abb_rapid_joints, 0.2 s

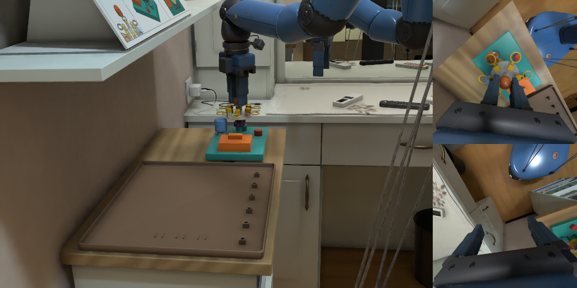R joints 35 -6 118 0 -112 -35, 334 -391 156, 0 0 -100, 0 100 0, 94. L joints -38 31 62 0 -93 94, 503 -120 126, 0 0 -100, -82 57 0, 25. Torso joints 845. Base. Camera 81 1111 481, 35 -87 -34, -93 -35 -5
T_ROB_R: MoveAbsJ [34.6,-5.8,118.0,0.0,-112.2,-34.6], vmax, fine, tool0;
T_ROB_R: g_MoveTo 94.0;
T_ROB_L: MoveAbsJ [-38.4,31.3,61.8,0.0,-93.0,93.8], vmax, fine, tool0;
T_ROB_L: g_MoveTo 25.3;
Set_torso [845.0];
Set_base [0.0,0.0,0.0];

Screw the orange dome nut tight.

T_ROB_R: MoveAbsJ [34.5,-5.8,118.0,0.0,-112.2,-34.5], vmax, fine, tool0;
T_ROB_L: MoveAbsJ [-38.5,31.5,61.3,-0.3,-93.0,64.8], vmax, fine, tool0;
T_ROB_L: g_MoveTo 22.8;
Set_base [0.0,0.1,0.0];
